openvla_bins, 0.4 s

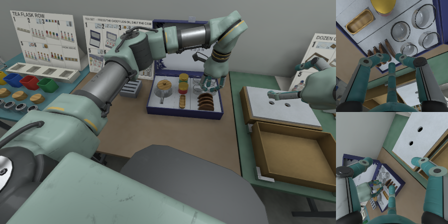R 376 -74 398, 16 -22 96, -16 96 25, 95, tips 0 -56 147, 49 28 147, -48 28 147. L 180 -109 583, 1 54 84, 11 -84 53, 15, tips 0 17 147, 13 -8 146, -13 -8 146. Base. Head 22 52. Camera 520, 0 -61 -79

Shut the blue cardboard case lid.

128 128 128 128 128 128 172 128 128 128 128 128 128 128 128 128 127 120 117 128 128 128 30 128 128 128 129 128 128 127 128 129 128 128 128 128 128
